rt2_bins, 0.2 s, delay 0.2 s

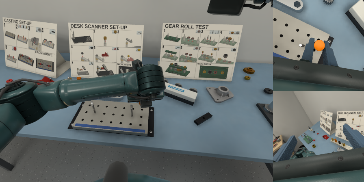R 370 -86 473, 71 70 -7, 68 -70 -22, 110. L 464 -74 114, 54 0 -84, 0 -100 0, 21. Base. Camera 112 -10 480, 73 -9 -67, -12 -99 0

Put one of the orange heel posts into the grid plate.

0 128 128 128 128 128 128 0 127 128 120 128 128 128 255 128 128 128
